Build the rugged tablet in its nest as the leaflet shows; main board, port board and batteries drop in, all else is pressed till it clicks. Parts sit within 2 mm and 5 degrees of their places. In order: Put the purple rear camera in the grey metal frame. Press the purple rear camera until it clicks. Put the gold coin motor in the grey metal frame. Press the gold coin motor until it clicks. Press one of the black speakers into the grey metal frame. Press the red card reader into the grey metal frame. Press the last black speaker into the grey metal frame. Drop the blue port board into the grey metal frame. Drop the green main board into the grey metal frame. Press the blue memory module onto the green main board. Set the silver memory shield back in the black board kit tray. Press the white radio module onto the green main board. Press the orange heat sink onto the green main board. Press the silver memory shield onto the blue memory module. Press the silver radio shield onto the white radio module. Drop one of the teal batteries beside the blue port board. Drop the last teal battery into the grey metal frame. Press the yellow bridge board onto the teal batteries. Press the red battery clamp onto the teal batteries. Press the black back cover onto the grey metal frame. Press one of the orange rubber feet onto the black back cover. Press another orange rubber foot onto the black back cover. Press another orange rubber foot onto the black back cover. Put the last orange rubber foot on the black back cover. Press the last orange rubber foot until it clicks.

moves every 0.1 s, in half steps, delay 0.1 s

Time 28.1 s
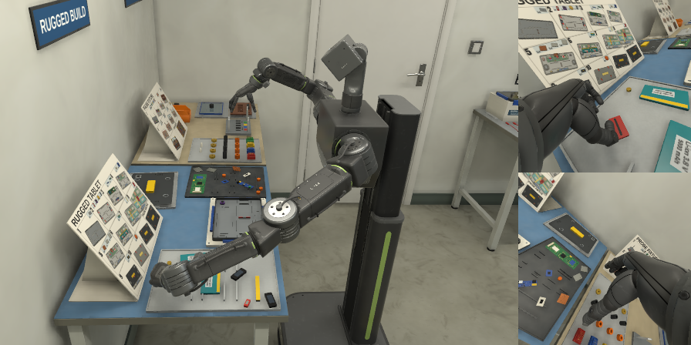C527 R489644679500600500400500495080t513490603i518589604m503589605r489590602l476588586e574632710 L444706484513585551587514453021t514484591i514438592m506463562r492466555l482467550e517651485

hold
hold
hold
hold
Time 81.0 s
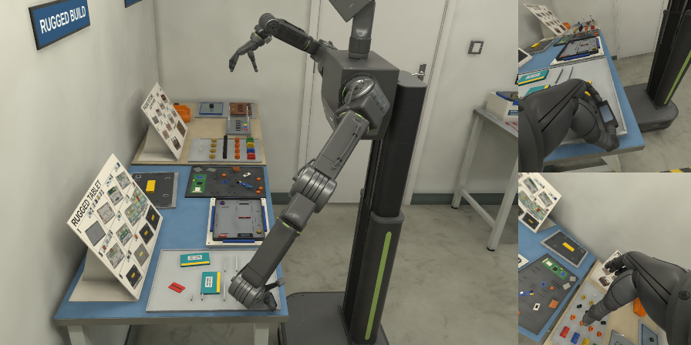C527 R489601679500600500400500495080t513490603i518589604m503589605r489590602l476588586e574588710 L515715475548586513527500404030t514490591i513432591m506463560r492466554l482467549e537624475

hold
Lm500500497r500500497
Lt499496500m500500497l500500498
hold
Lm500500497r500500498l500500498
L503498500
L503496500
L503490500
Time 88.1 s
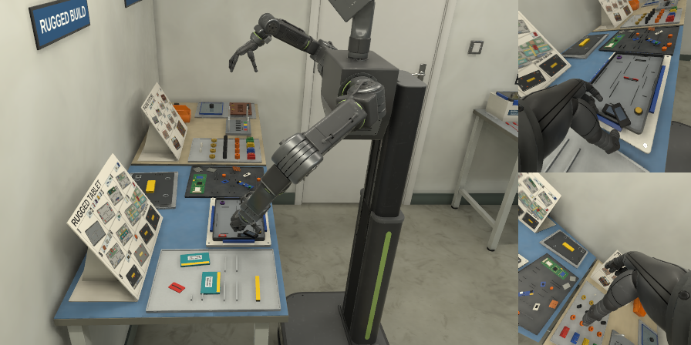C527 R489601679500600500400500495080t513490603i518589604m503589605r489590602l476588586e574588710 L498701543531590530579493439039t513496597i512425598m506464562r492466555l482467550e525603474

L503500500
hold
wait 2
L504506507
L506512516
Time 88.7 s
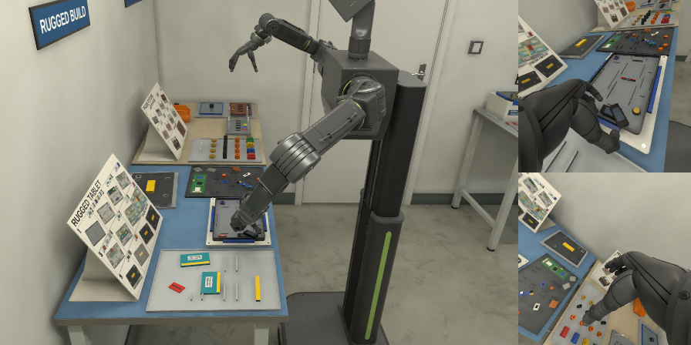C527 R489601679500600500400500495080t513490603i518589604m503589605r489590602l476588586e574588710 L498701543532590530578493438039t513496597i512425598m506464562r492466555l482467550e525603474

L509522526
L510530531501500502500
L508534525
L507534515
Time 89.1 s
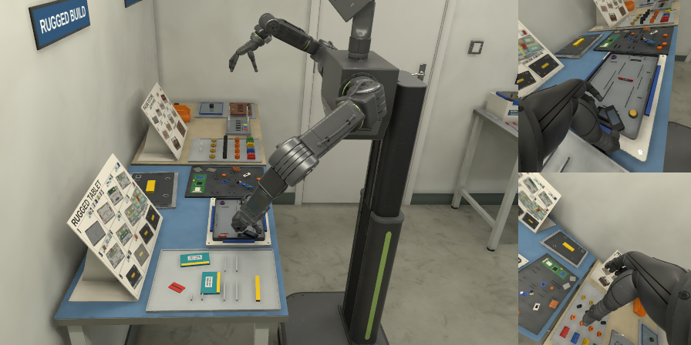C527 R489601679500600500400500495080t513490603i518589604m503589605r489590602l476588586e574588710 L499705547531590531578494438039t513496597i512425598m506464562r492466555l482467550e524608477

L505526506
L503518500
hold
hold
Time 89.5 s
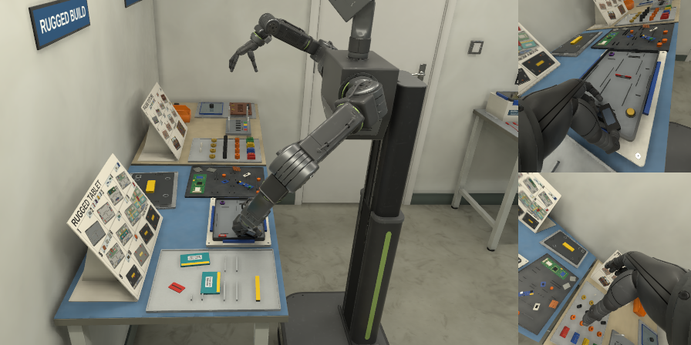C527 R489601679500600500400500495080t513490603i518589604m503589605r489590602l476588586e574588710 L500709548531590531578494438039t513496597i512425598m506464562r492466555l482467550e525611478

L502502499
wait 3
L502502499
L502504499t500498497i500502497
L503506500t500495494i500505494
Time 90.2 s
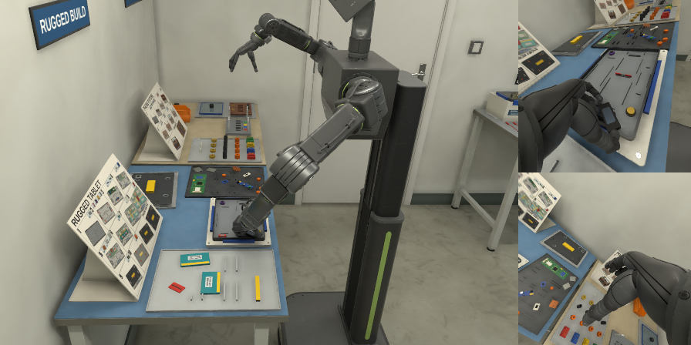C527 R489601679500600500400500495080t513490603i518589604m503589605r489590602l476588586e574588710 L499709548531590531578494438039t513496597i512425598m506464562r492466555l482467550e525612478

L503506500
L504508502t500496496i500504496
L504508502t501495498i501504499
Lt501495499i501504499
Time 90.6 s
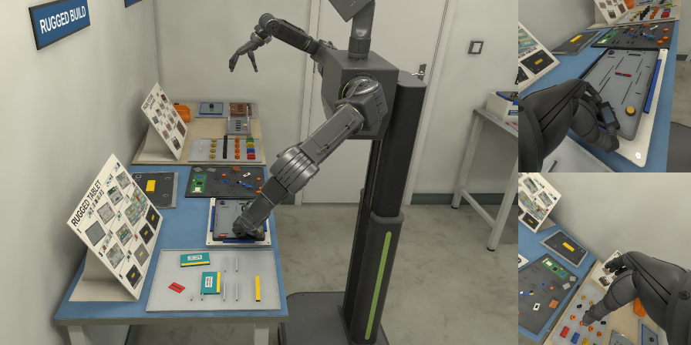C527 R489601679500600500400500495080t513490603i518589604m503589605r489590602l476588586e574588710 L500710548531590531578494438031t513491591i513431591m506464562r492466555l482467550e525613478

Lt500496500i500501500
Lt499497500i500504500
Lt499495499i501507499m500500497r500500498l500500498
Li501506499l501500498
Lt500494499r500500497
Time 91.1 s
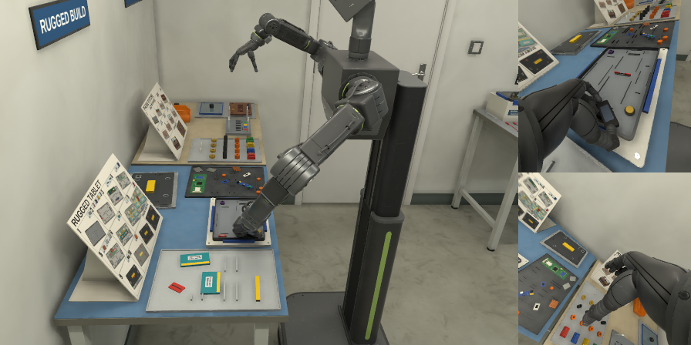C527 R489601679500600500400500495080t513490603i518589604m503589605r489590602l476588586e574588710 L500711549531590531578494438029t514489591i513431591m506464561r492466554l482467549e526613478

Lm500500497l501500498
hold
Lm500500497r500500498l500500498
L503500500
L503496500m500500497r500500498l500500498
L502492499
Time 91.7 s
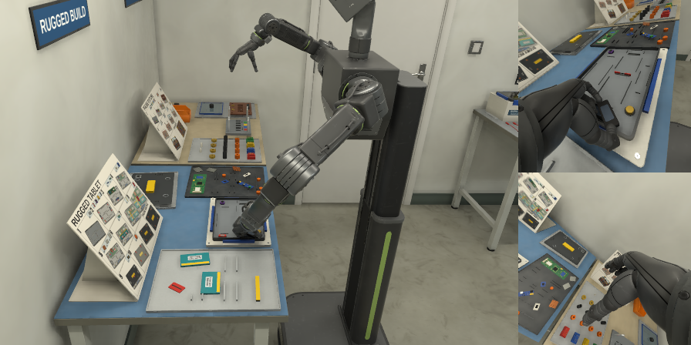C527 R489601679500600500400500495080t513490603i518589604m503589605r489590602l476588586e574588710 L500711549531590531578494438029t514489591i513431591m506464556r492466551l483467546e526613478

L502484499m500500498r500500498l500500498
L503474503500498500500
L503466513500494500500m500499499r500499498l500499499
L499464533503488500500
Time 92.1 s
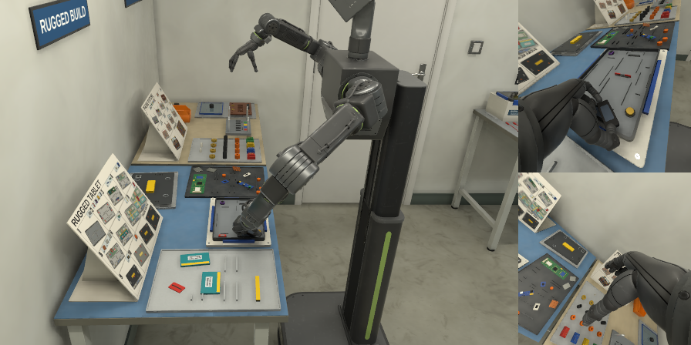C527 R489601679500600500400500495080t513490603i518589604m503589605r489590602l476588586e574588710 L500708549531590531579494439029t514489591i513431591m506464554r492467549l482467544e525611477

L494466558503480500500
L490474587506470500500
L489482611506462500500m500499499r499499499l500499499e498558538
L488490625507456502500e501578551
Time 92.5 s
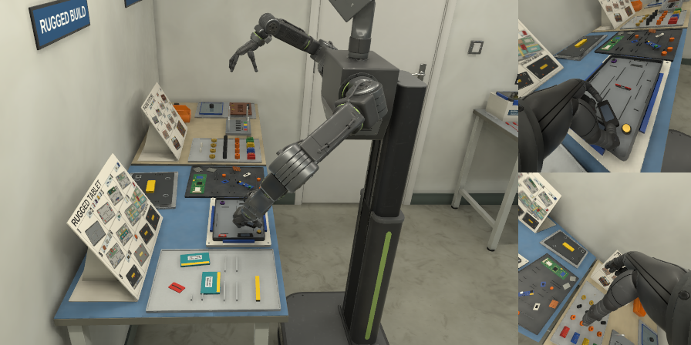C527 R489601679500600500400500495080t513490603i518589604m503589605r489590602l476588586e574588710 L498704558527590535585495447030t514489591i513431591m506463553r492466548l482466544e525614480

L489494632507452502500e503588566
L489498632508450504500e508596577
L490498634508450504500e509596592
L490500637507448505500e511594609
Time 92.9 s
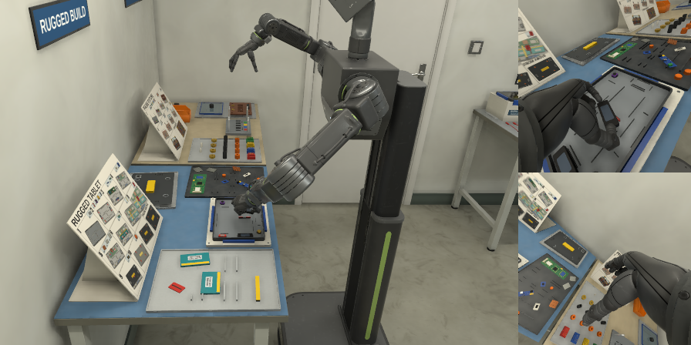C527 R489601679500600500400500495080t513490603i518589604m503589605r489590602l476588586e574589710 L496703578518588543595496469030t514489591i513431591m506462552r491465547l482465543e525627490

L491502638507450505500e514590622
L495510627507454505500e518580624
L497518608505460503500
L498526575503472503500
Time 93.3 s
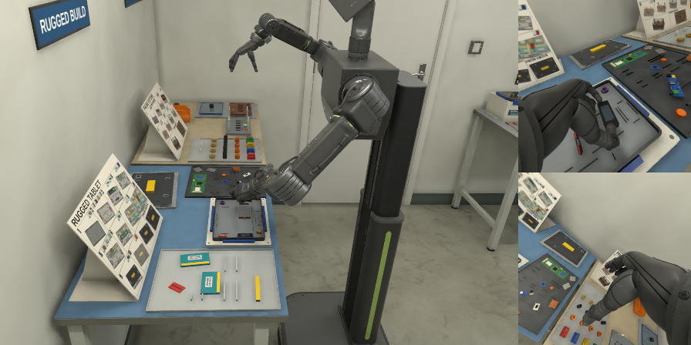C527 R489601679500600500400500495080t513490603i518589604m503589605r489590602l476588586e574588710 L494704599505587549600498493029t514488591i513431591m506462552r491465547l482465543e527640508

L499530545503482503500
L500526521
L501518507
hold
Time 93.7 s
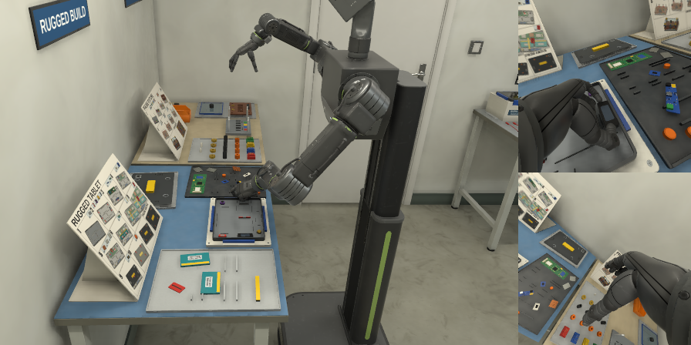C527 R489601679500600500400500495080t513490603i518589604m503589605r489590602l476588586e574588710 L493708607499586550600499503030t514488591i513431591m506462552r491465547l482465543e529644516

hold
hold
hold
L502504499493494504500
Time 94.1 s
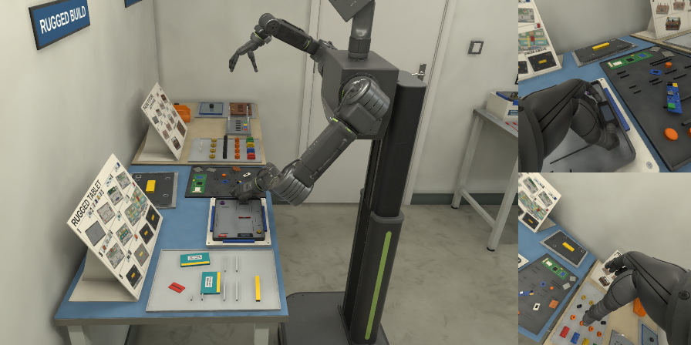C527 R489601679500600500400500495080t513490603i518589604m503589605r489590602l476588586e574588710 L493709607498586550600500504030t514488591i513431591m506462552r491465547l482465543e530644516

L502510496487492506500
L502512496487492506500
L502514496
L502510499
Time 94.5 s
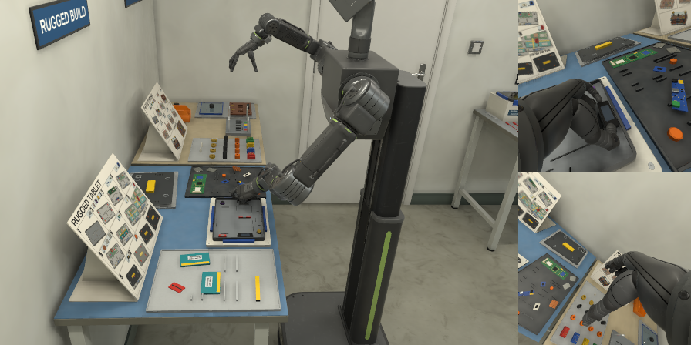C527 R489601679500600500400500495080t513490603i518589604m503589605r489590602l476588586e574588710 L493711606495589545600503507030t514488591i513431591m506462552r491465547l482465543e530645518

L502508499
hold
hold
hold
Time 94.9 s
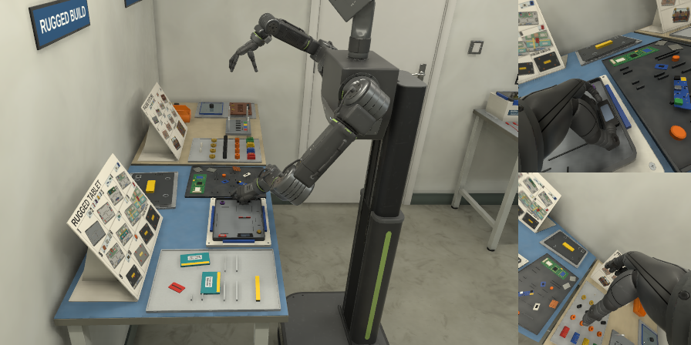C527 R489601679500600500400500495080t513490603i518589604m503589605r489590602l476588586e574588710 L493712606494589545600503507030t514488591i513431591m506462552r491465547l482465543e531646519

hold
L504500499
L506502500
L508502504
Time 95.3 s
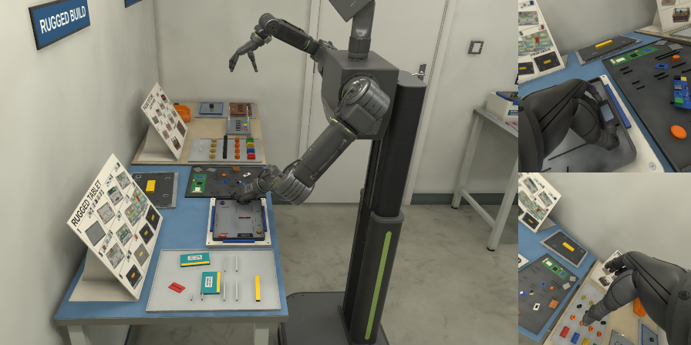C527 R489601679500600500400500495080t513490603i518589604m503589605r489590602l476588586e574588710 L493712606494589544600503507030t514488591i513431591m506462552r491465547l482465543e531646519

L508502506
L509500508
L511500507
L511500507504500499500e497500505
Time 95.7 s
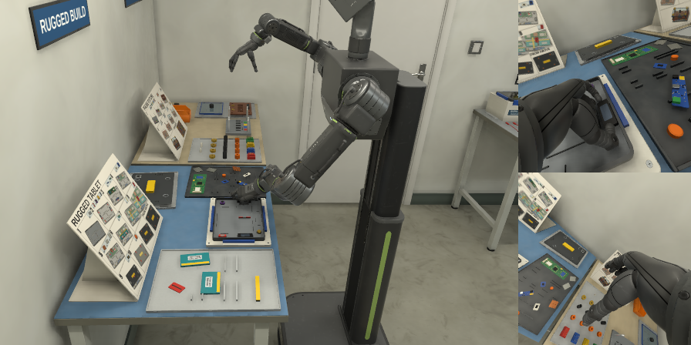C527 R489601679500600500400500495080t513490603i518589604m503589605r489590602l476588586e574588710 L494712607494589544600503508029t512487590i513429592m506462552r491465547l482465543e531646520

L510500505507500496500t501497500r500499500e498500501
L507500502510500497500t502498500e499498496
L502502499512500495500
L500502497
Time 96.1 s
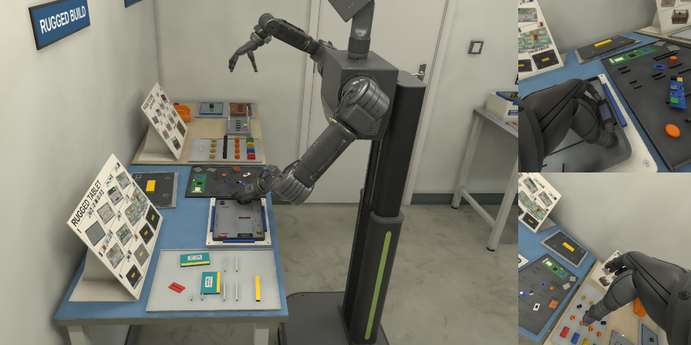C527 R489601679500600500400500495080t513490603i518589604m503589605r489590602l476588586e574588710 L494712607495588548600501508029t513486590i513428591m506462552r491464547l482465543e531646519

L499504496
Lt500498500i500509499
hold
L503502497502500499500
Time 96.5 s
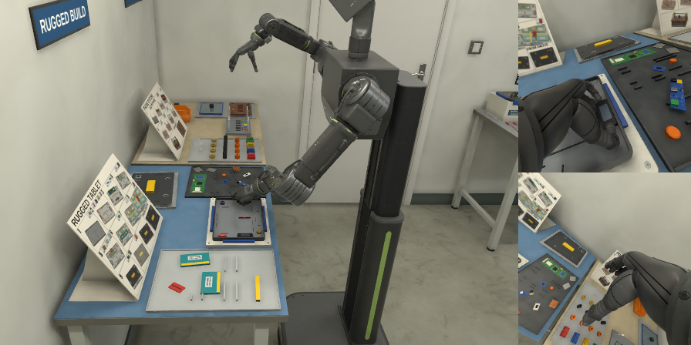C527 R489601679500600500400500495080t513490603i518589604m503589605r489590602l476588586e574588710 L493713607496587550600500508030t514488591i513430591m506462552r491464547l482465543e531646519

Lt500496500
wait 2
L503500497t500498500i500504500
Lt500500499i500501500
L502496499t500501500i500499501
L502494499t500502500i500498503
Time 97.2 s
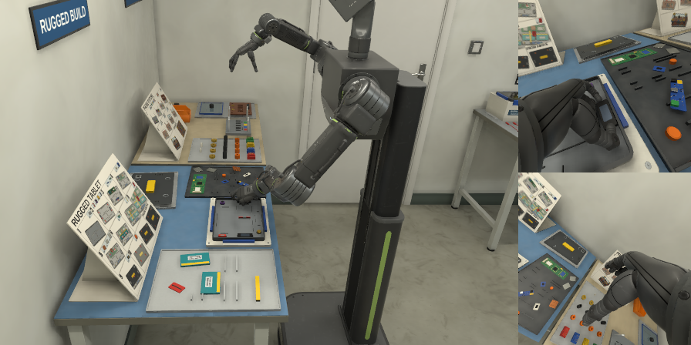C527 R489601679500600500400500495080t513490603i518589604m503589605r489590602l476588586e574588710 L493713607496586550600500508030t514488591i513430591m506462552r491464547l482465543e531646518

L502492499t500503501i500497504
L502490499t500504502i500497504
Lt500505504i500498503m500501502r500501501l500501501
Lt499498499i499504496m500502510r500502508l500502507
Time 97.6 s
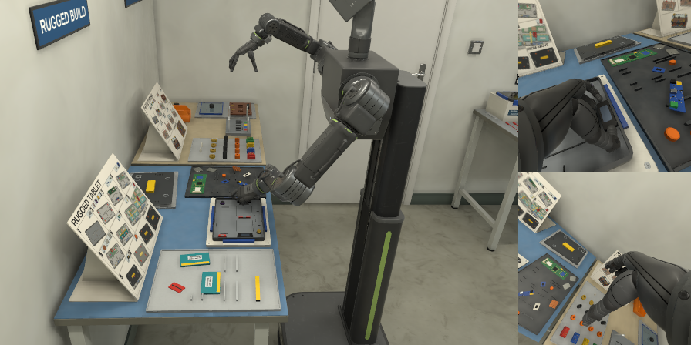C527 R489601679500600500400500495080t513490603i518589604m503589605r489590602l476588586e574588710 L493711607496586550600500508036t514493593i513426596m506462553r491464547l482465543e531646518

L500496497492500499500t500491498i500510496
L502498499484500500500t500489497i501512496
L500498500477500498500t500490499i501510499
L500498500475500498500t501491499r500500501
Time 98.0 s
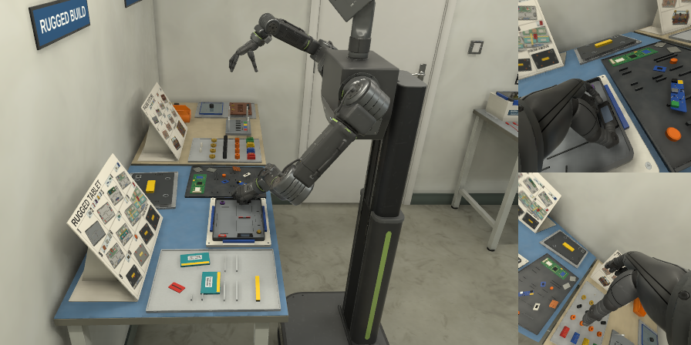C527 R489601679500600500400500495080t513490603i518589604m503589605r489590602l476588586e574588710 L493711607497589545600500508020t514483591i514438592m506464562r492466555l482467550e530645519

L500498500473500499500i501505500
L500498500475500498500t500501500i500501500
L502502499482500500500t500504500i501504499m500500499r500500499l501500499
L502506499489500499500t499503500i500502500m499500500r501500500l501500500
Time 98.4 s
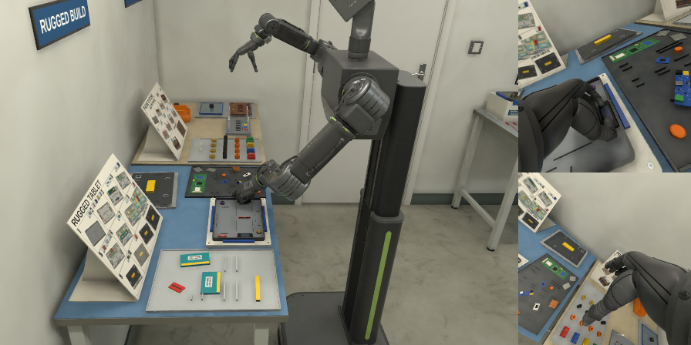C527 R489601679500600500400500495080t513490603i518589604m503589605r489590602l476588586e574588710 L493712607498594533600500508015t514480591i514442592m506464562r492466555l482467550e528644523

L502508499t500498500i500501500r500500501
L502508499t500497499i500502499r499500500
L503506497t500498500i500501500r499500500
L503506497
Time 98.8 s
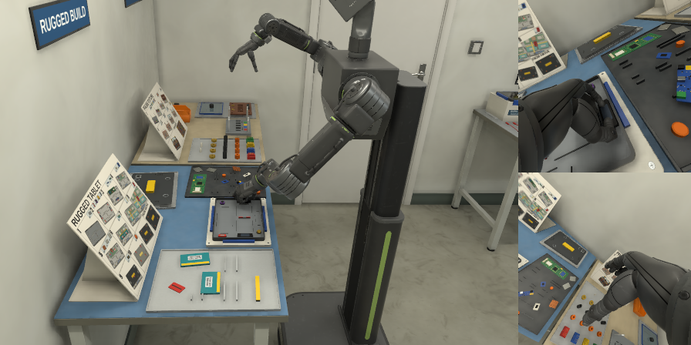C527 R489601679500600500400500495080t513490603i518589604m503589605r489590602l476588586e574588710 L493713607498595531600500508012t514478590i515444591m505464562r491466555l482467550e528644525

Lt500497499i500504499m500500499r500500499l500500499e495498504
Lt501494499i501507498m501500497r500500497l500500498
Lt500493498
L500502497m500500497l501500498
Lt500503502i499494502m500500502r500500502l500500501
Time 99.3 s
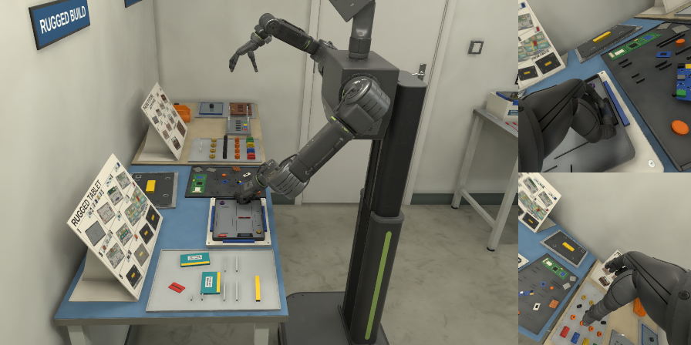C527 R489601679500600500400500495080t513490603i518589604m503589605r489590602l476588586e574588710 L493713607498595531600500508003t515473588i515451589m506464559r491466553l482467548e527644525

Lt500506503m500500502r500500502
Lt500508504i499492503m500500504
Li499494502m500500502r500500501l500500502
Lt500505503i499495502
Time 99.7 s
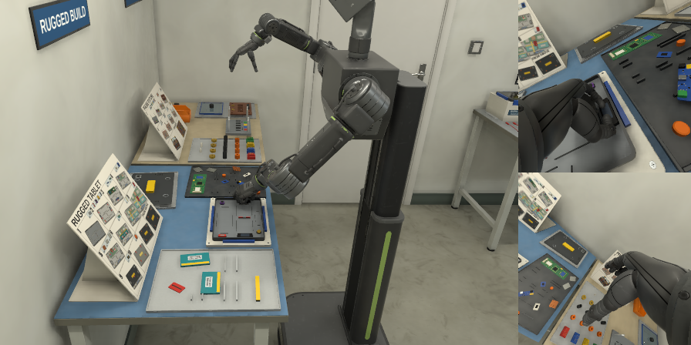C527 R489601679500600500400500495080t513490603i518589604m503589605r489590602l476588586e574588710 L493713607498595531600500508008t515475590i515445591m505464562r491466555l482467549e527644525

L503502500t499505502
Li499497502
Lt499507502i499495502
L503502500
L504498499
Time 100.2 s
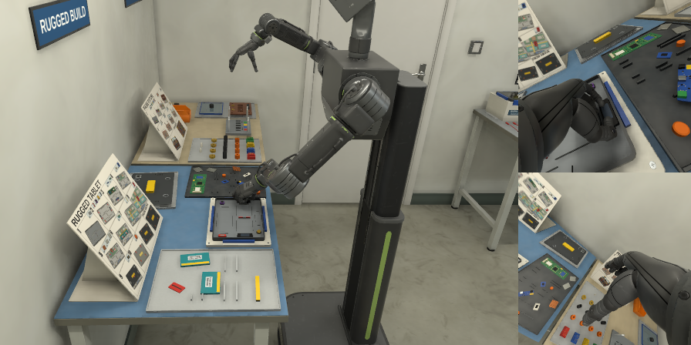C527 R489601679500600500400500495080t513490603i518589604m503589605r489590602l476588586e574588710 L493713607498595531600500508013t514479590i514443591m505464562r491467555l482467550e527644525

L502494499
L502484499t499509501i499491501
L500470497t497514500i498485499
L502458490506502500500t499517503i499484503
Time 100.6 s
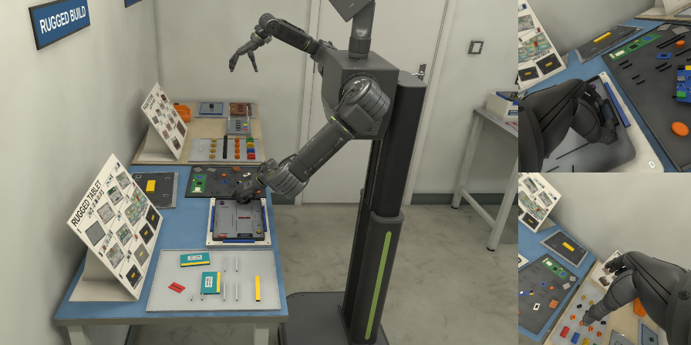C527 R489602679500600500400500495080t513490603i518589604m503589605r489590602l476588586e574588710 L493711607498595531600500508023t513486592i513436593m505464562r491467555l482467550e527643524

L508452475518504503500t500509504i500490505
L513458463528504502500t500503504i500497505
L515470459534504503500t500499503e513494419
L516482463530504501500
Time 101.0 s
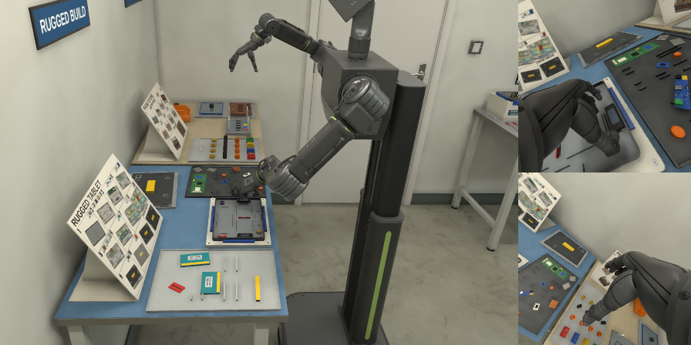C527 R489601679500600500400500495080t513490603i518589604m503589605r489590602l476588586e574588710 L494705604498592539600500506041t512497596i512424597m505464562r491467555l482467550e527642514

L512492474521504500500i500501500
L510498484514502501500
hold
hold
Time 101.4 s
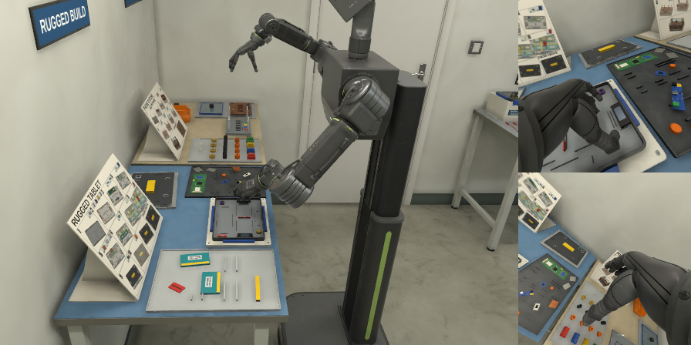C527 R489601679500600500400500495080t513490603i518589604m503589605r489590602l476588586e574588710 L495703600498587549600500505040t512496597i512425598m505464562r491467555l482467550e529642508

hold
hold
hold
hold
L496504508
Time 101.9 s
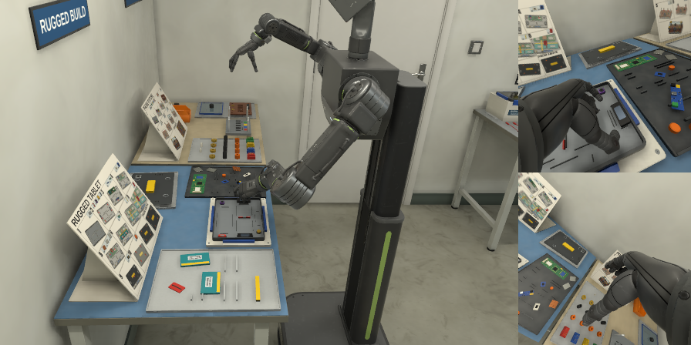C527 R489601679500600500400500495080t513490603i518589604m503589605r489590602l476588586e574588710 L496703600497587550600500505040t512496597i512425598m505464562r491467555l482467550e530642508

L491510521
L486518533500498500500
L484524540500496500500
L487530532
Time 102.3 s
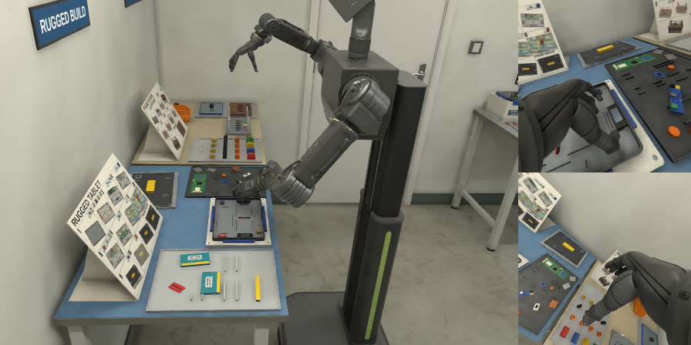C527 R489601679500600500400500495080t513490603i518589604m503589605r489590602l476588586e574588710 L494706604497587550600500505040t512496597i512425598m505464562r491467555l482467550e529644513

L494534518
L498528507
L500522500
hold
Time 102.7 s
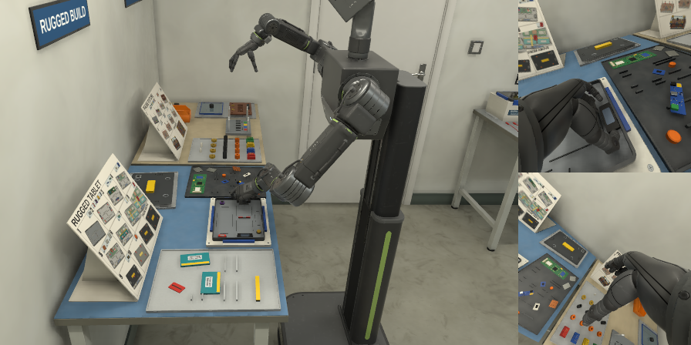C527 R489601679500600500400500495080t513490603i518589604m503589605r489590602l476588586e574588710 L492710607497587550600500506040t512496597i512425598m505464562r491467555l482467550e531646517

hold
L502502499
hold
hold
hold
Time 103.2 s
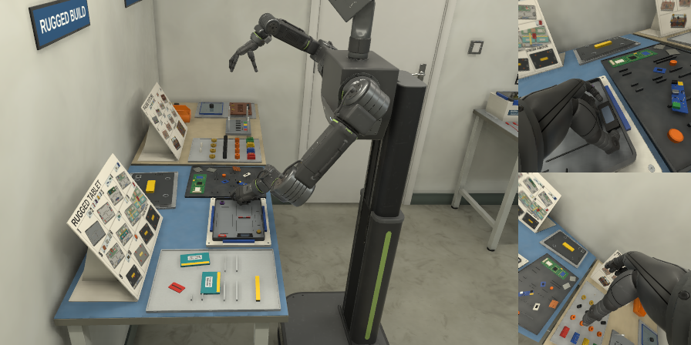C527 R489601679500600500400500495080t513490603i518589604m503589605r489590602l476588586e574588710 L492711607497587550600500507040t512496597i512425598m505464562r491467555l482467550e531646517

L502502496
L502504496t500497497i500503497
Lt500495494i500505494
L502504499i500505494
L501504502t500496496i500504496
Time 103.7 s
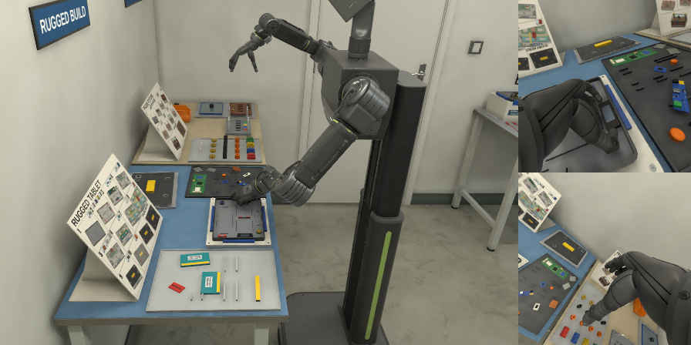C527 R489601679500600500400500495080t513490603i518589604m503589605r489590602l476588586e574588710 L492712606497587550600500507033t513492592i512430592m505464562r491467555l482467550e531646517

L501504504t501495498i501505499e495498510
Lt501495499i501505500
Lt500501500i500501500
Lt500498500i500503499m500499499r500500499l501500499
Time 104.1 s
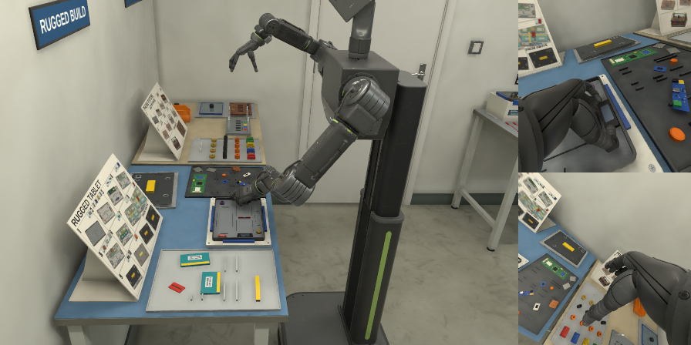C527 R489601679500600500400500495080t513490603i518589604m503589605r489590602l476588586e574588710 L492713607496587550600500507030t513490591i513432591m505464562r491467555l482467550e531646518

Lt500496500i500505499m500500498r500500498l501500498
Lm500500497
Lr500500497l500500498
Lm500500497l500500498
